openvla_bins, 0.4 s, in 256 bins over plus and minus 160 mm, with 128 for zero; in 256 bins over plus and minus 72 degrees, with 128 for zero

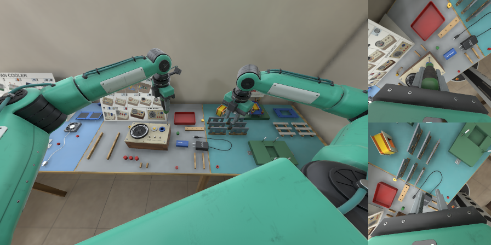R 222 -17 583, 0 66 75, 64 58 -51, 30. L -90 -79 591, -1 65 76, 59 62 -52, 29. Base. Head -20 49. Camera 616, 0 -66 -75

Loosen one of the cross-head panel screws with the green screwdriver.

128 128 128 128 128 128 69 128 127 129 128 70 61 0 128 128 128 128 128
